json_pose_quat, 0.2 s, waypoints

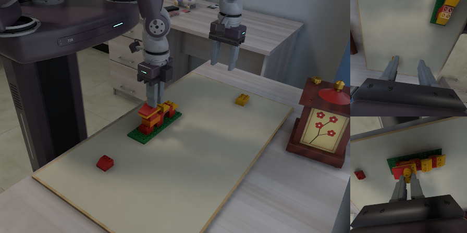R 324 28 114, 0 0 -100, -1 100 0, 15. L 406 259 174, 0 0 -100, -100 -1 0, 49. Base. Camera 791 -567 583, -46 69 -57, 81 58 5
{"right": {"position": [0.324, 0.028, 0.114], "rotation": [0.002, 0.006, -1.000, 0.001], "gripper": 0.015}, "left": {"position": [0.406, 0.259, 0.174], "rotation": [0.001, 0.712, -0.703, 0.001], "gripper": 0.049}, "base": [0.000, 0.000, 0.000]}

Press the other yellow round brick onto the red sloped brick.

{"right": {"position": [0.324, 0.028, 0.108], "gripper": 0.000}, "left": {"position": [0.406, 0.260, 0.174], "rotation": [0.001, 0.712, -0.703, 0.000]}, "base": [0.000, 0.000, -0.001]}
